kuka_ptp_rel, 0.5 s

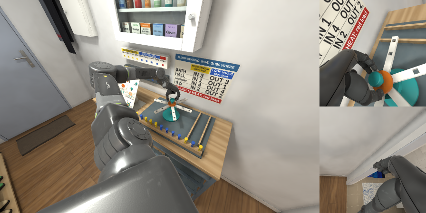R joints 126 23 -75 55 -99 101 -149, 539 -176 610, -1 0 -100, 100 0 -1, 96, tips 15 -12 123, 21 106 124, 4 106 125, -13 107 122, -28 104 102. L joints 46 99 -61 86 119 -43 -36, 371 600 176, -1 0 -100, -98 20 1, 42, tips 15 -18 124, 24 -75 126, 7 -76 125, -10 -40 64, -22 -40 57. Torso joints 395. Base. Head 65 40. Camera 26 79 636, 32 69 -65, 90 -43 0

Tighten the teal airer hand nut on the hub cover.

R: PTP_REL {A1 -0.06, A2 0.11, A3 0.01, A4 0.29, A5 0.01, A6 0.00, A7 0.17}
L: PTP_REL {A1 -5.04, A2 2.17, A3 4.05, A4 12.38, A5 -42.46, A6 -0.58, A7 68.15}
L: GRIP(42.8)
L: SET_ring({ring_x 0.0, ring_y 0.3, ring_z 1.2})
L: SET_little({little_x 0.2, little_y 0.8, little_z 1.7})
